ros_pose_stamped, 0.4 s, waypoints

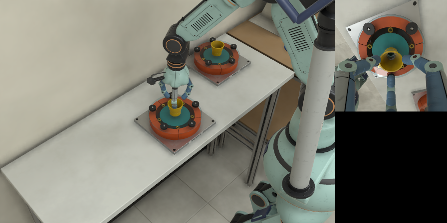R 401 138 962, 0 0 -100, 54 -84 0, 48, tips 0 -31 147, 28 16 146, -28 16 147. Base. Camera -186 945 1932, 42 -55 -72, -79 -61 1
pose: {position: {x: 0.4010, y: 0.1376, z: 0.9619}, orientation: {x: -0.959, y: -0.282, z: 0.001, w: 0.001}}
gripper: {position: 0.0477}
thumb: {thumb_x: 0.0000, thumb_y: -0.0311, thumb_z: 0.1465}
index: {index_x: 0.0281, index_y: 0.0164, index_z: 0.1463}
middle: {middle_x: -0.0276, middle_y: 0.0159, middle_z: 0.1468}
base: {forward: 0.0000, left: 0.0000, turn_left: 0.000}

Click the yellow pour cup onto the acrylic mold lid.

pose: {position: {x: 0.4006, y: 0.1373, z: 0.9564}, orientation: {x: -0.959, y: -0.282, z: 0.001, w: 0.001}}
gripper: {position: 0.0227}
thumb: {thumb_x: 0.0000, thumb_y: -0.0183, thumb_z: 0.1435}
index: {index_x: 0.0127, index_y: 0.0071, index_z: 0.1423}
middle: {middle_x: -0.0117, middle_y: 0.0070, middle_z: 0.1418}
base: {forward: 0.0000, left: 0.0002, turn_left: 0.000}
